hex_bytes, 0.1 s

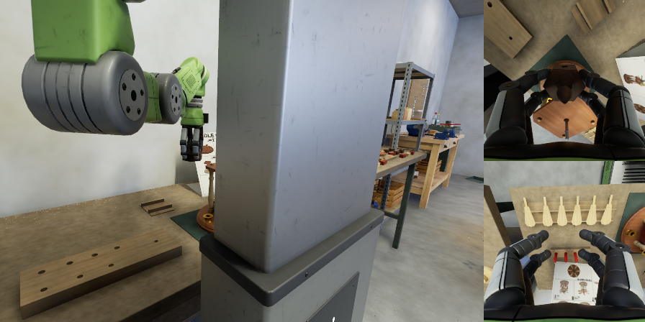R 325 141 997, 0 100 0, -75 0 -67, 46, tips 18 -31 147, 18 31 146, -18 31 146, -18 -31 146. L -155 162 781, -1 100 0, -1 0 100, 41, tips 19 28 146, 18 -29 146, -18 -28 146, -18 29 146. Base. Camera 1160, 1 22 97, 100 -5 0

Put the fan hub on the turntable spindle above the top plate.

800800800800800800A0C80080080080080080080080080080080080072082F7657FF80489BC97800800800800800800800800800800800800800800800
